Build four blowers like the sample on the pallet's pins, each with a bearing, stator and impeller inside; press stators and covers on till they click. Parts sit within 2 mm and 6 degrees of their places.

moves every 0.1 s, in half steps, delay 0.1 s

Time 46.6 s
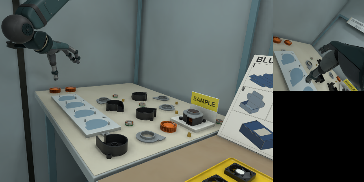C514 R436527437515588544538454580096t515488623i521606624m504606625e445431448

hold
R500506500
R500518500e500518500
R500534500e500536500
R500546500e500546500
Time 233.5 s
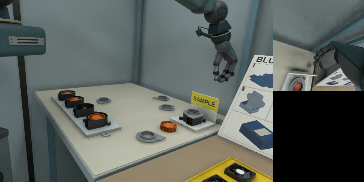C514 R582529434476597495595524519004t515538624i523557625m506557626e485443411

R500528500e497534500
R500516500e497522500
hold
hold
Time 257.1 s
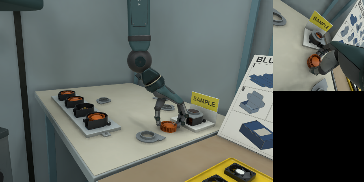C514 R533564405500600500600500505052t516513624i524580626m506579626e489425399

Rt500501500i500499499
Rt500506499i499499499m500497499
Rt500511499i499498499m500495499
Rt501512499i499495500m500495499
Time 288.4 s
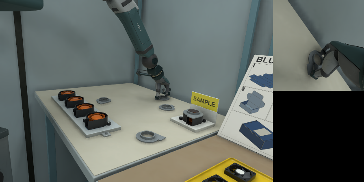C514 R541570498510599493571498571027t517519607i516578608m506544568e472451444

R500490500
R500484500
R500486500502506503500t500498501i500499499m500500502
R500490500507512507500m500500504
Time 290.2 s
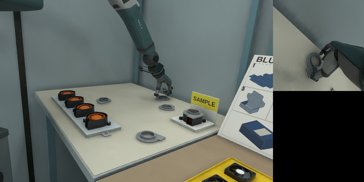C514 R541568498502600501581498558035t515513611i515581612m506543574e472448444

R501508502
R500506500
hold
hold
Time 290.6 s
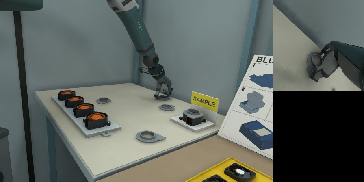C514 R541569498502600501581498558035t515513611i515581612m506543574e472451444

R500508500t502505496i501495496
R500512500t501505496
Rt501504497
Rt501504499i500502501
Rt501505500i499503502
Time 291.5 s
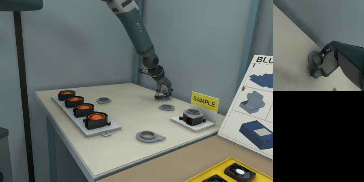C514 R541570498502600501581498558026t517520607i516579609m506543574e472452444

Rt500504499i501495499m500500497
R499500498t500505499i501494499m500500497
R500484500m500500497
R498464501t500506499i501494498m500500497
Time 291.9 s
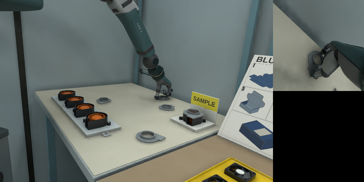C514 R541570498502600501581498558026t516520606i516576607m506544570e472452444

R496436501m500500497
R483420497m500500497
R451430491500496500500t501507499m500500497
R420454481498494501500
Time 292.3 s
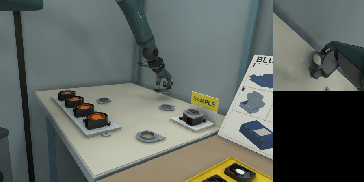C514 R540558498502600502581497558025t516520606i517576607m506544566e473437445

R400478478498492501500m500501498
R393492478500492503500
R390500478500492503500
R389500476500490503500
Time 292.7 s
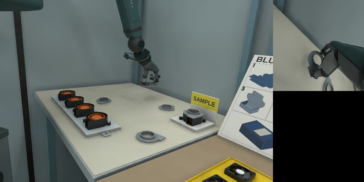C514 R520552494502600502578497563025t516520606i517576607m506544564e470420448

R389500479500490500500
R389500479500488500500
R389502479498488501500
R390502478500488503500
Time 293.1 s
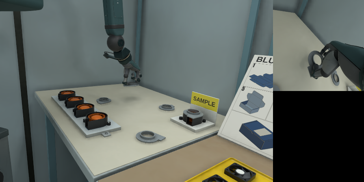C514 R496551488502600502573497569026t516520606i517576607m506545563e464413452

R389502479500486503500
R389500479500484500500
R389500479500482500500
R389500479500482503500
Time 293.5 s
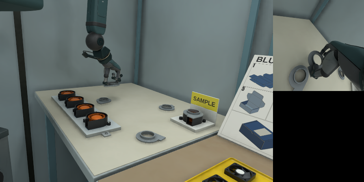C514 R473551483501600502565497576026t516520606i517576607m506545563e457411458

R389502479500480503500
R389502479501478502500
R389502479501476502500
R390504478498474501500
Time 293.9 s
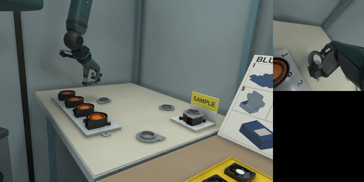C514 R449551478500600503553498585026t516520606i517576607m506545563e447413466

R403516481500474500500
R418528485501478502500
R443528489500486503500
R467520494500492503500
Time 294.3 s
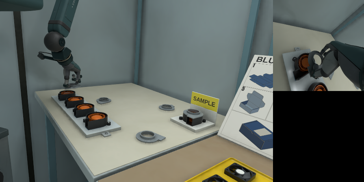C514 R429555473500600502536498593026t516520606i517576607m506545563e433421474

R484510499501496502500
hold
hold
hold
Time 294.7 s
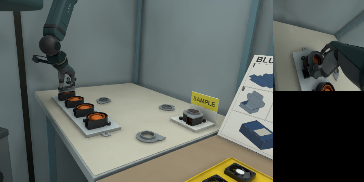C514 R424557472499600503532498595025t516520606i517576607m506545563e430424476

R500500500
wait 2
R502504499496500501500
R502508499494500502500
R502510499494500502500
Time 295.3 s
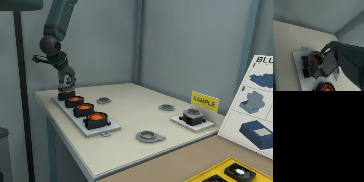C514 R424558472498600501532500595025t516520606i517576607m506545563e430424476

R499512498
hold
R500502500t501507498i500495500m500500499
hold
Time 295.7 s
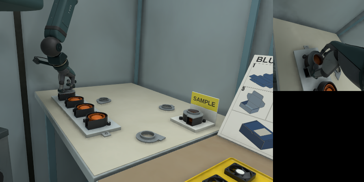C514 R424560472498600499532502595025t516520606i517576607m506545563e430425476

hold
hold
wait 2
R503500500
hold
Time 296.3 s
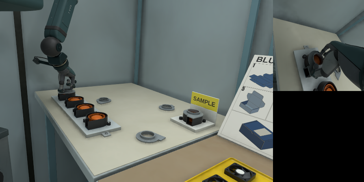C514 R424560472498600499532502595025t517521606i516577608m506545563e430425476

hold
R500500500
hold
Rt500503499i501497499
R500498500t500499500i500499500
Rt499498501i500502501
R500498500t499497502i499503503
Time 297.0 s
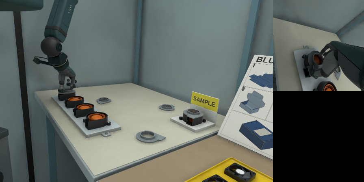C514 R424560472498600499532502595026t517520606i516577608m506545563e430425476

R500494500i499503502
R500488500
R500488500500498500500t500499501m500500501
R500490500503498498500t500498500i500499499m500499506
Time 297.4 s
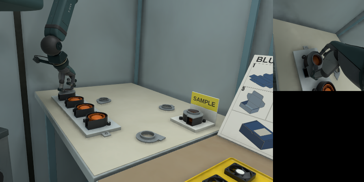C514 R424558472498600499532502595031t516517608i515580610m506545563e430423476

R500494500505496497500t500498500m500498507
R498498501505496497500m500499507
R498502501503498498500m500500506
Rt500499500
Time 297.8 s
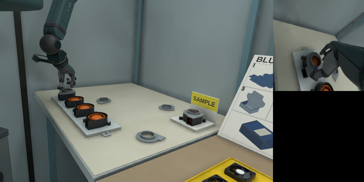C514 R424557472500600501530499595031t516515608i515579609m506543570e429423476

hold
hold
Rm500500501
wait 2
R500504500
R501510502
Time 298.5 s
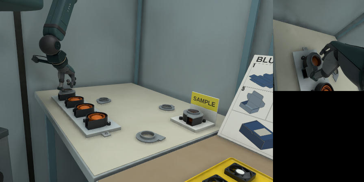C514 R424557472500600502530498595032t516514608i515579609m506543574e429424476

R501514502
R502516499
R502514499
R500510500t499500501
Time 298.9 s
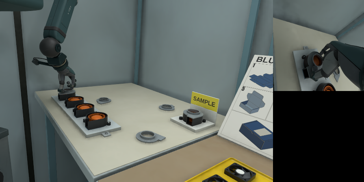C514 R424560473501600502530498595032t516514608i515579609m506543574e430427476

R500510500
R500512500
Rt499499502
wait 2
R501498502t498498502
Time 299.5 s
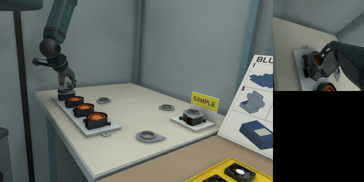C514 R424560472501600502530498595032t516515607i515580609m506543574e430427476

R506482501t498498503
R527464503500504497500
R552452504499510496500t500500499
R575466505498514494500t501501499
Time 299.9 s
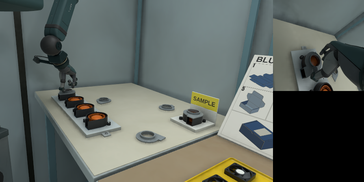C514 R427556473502600501531498595034t514513610i515579609m506543574e432422475

R593486507497514492500t501501499
R602498508496514491500
R603502507496514491500
R600510505496512491500
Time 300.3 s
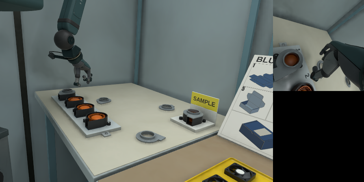C514 R446552474507600499541498591032t515514609i515579609m506543574e445415467

R592520505496508491500
R568538503497506492500
R540552501
R519544499499502498500
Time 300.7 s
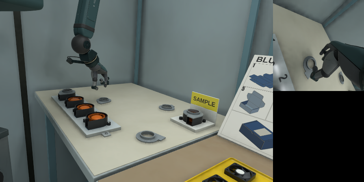C514 R464557476512599495547498588032t515514609i515579609m506543574e456417461

R506528498
R502514499
hold
hold
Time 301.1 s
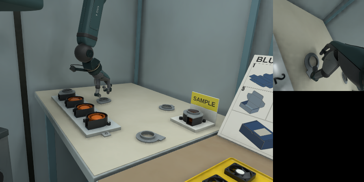C514 R467564476513599495548498588032t515514609i515579609m506543574e457424461

hold
hold
R501504502498496497500t500498502i500502502
R501510502498492494500
R501516502499494496500i500501502
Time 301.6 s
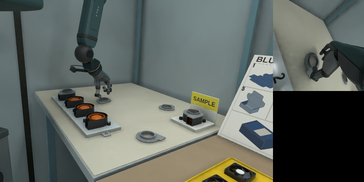C514 R467564476515599494546498589034t515513610i515581611m506543574e457425461

R500520500499496498500
R500518500
R500512500
R499508498
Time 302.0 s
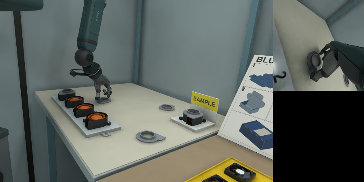C514 R467568476516598494544498590035t515512611i515581612m506543574e457429462

hold
hold
R500506500t501505496i501495496
R502510499
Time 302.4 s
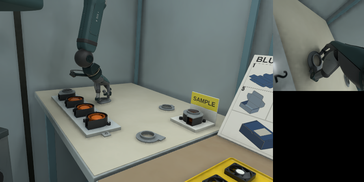C514 R467569476516598494544498590035t515513610i515581612m506543574e457430462

R503508500
Ri500501499
R500502500502504503500t500502500i500499499m500500499
R500502500503510505500m500500497
